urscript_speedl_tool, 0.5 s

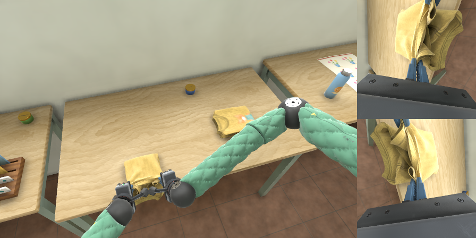R -73 856 374, -42 72 55, -22 -67 71, 3. L -201 855 335, -5 74 67, 21 67 -71, 4. Base. Camera 1725, 0 77 64, 100 0 0

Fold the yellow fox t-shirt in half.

speedl(in_tool([0.001, 0.002, 0.000, 0.00, -0.01, 0.01]), a=5) # right
rq_move(255) # right
speedl(in_tool([-0.001, 0.000, 0.000, 0.00, 0.00, 0.00]), a=5) # left
rq_move(246) # left
set_base([0.000, -0.002, -0.002])
